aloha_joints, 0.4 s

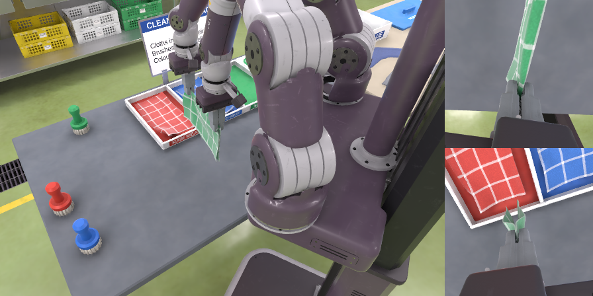R joints -3 33 20 91 0 35 37, 481 -168 176, 0 0 -100, -57 -82 0, 3. L joints -43 22 28 102 0 27 8, 324 -57 177, 0 0 -100, -57 -82 0, 7. Torso joints 780. Base. Camera -4 543 758, 33 -64 -70, -89 -46 1
[-0.752, 0.381, 0.496, 1.788, 0.001, 0.474, 0.140, 0.07, -0.048, 0.583, 0.353, 1.595, 0.008, 0.610, 0.654, 0.03, 0.780, 0.000, 0.000, 0.000]

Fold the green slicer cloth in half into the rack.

[-0.751, 0.379, 0.496, 1.789, 0.001, 0.473, 0.139, 0.06, -0.050, 0.583, 0.353, 1.595, 0.007, 0.611, 0.657, 0.04, 0.780, -0.004, -0.119, -0.074]
